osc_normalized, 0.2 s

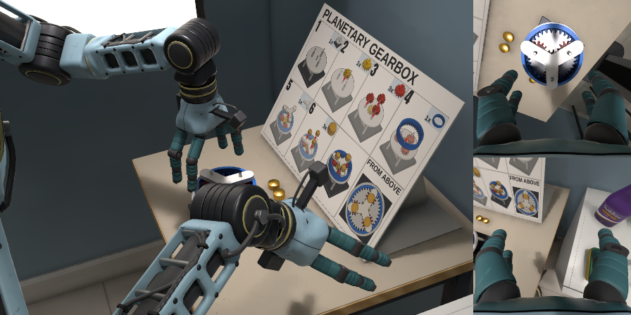R 474 -263 162, 72 15 -68, 21 -98 0, 112, tips 19 -74 127, 19 75 127, -19 74 127, -19 -74 127. L 431 48 117, 1 -2 -100, -92 -39 0, 105, tips 19 62 132, 19 -59 132, -19 -59 131, -19 59 131. Base. Camera 116 -762 763, 33 73 -59, 89 -46 -7

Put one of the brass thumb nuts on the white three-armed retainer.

[0.000, 0.000, 0.000, 0.000, 0.000, 0.000, -1.00, 0.000, 0.000, 0.000, 0.000, 0.000, 0.000, 0.000, 0.000, 0.000, 0.000, 0.000, 0.000, 0.000, 0.000, 0.000, 0.000, 0.000, 0.000, -1.00, 0.000, 0.022, 0.002, 0.000, 0.000, 0.000, 0.000, 0.000, 0.000, 0.000, 0.000, 0.000, 0.000, 0.000, 0.000]
